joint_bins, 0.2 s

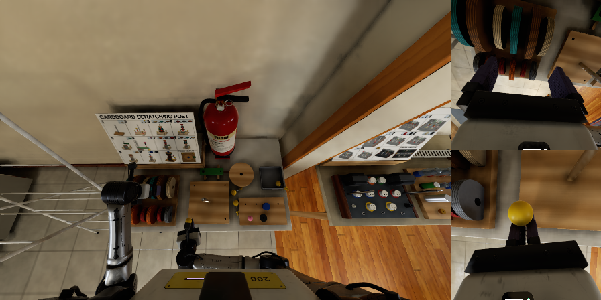R joints -6 -5 -86 78 -52 -75 85, 142 173 46, 70 13 -70, 19 -98 0, 7. L joints -19 16 12 131 20 -106 2, 287 347 190, 14 1 -99, 1 -100 0, 94. Torso joints 496. Base. Head 0 69. Camera 216 0 871, 36 0 -93, 0 -100 0

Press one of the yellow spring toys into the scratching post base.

128 126 128 122 127 130 131 1 128 128 128 128 128 128 128 255 128 128 128 128 128 128
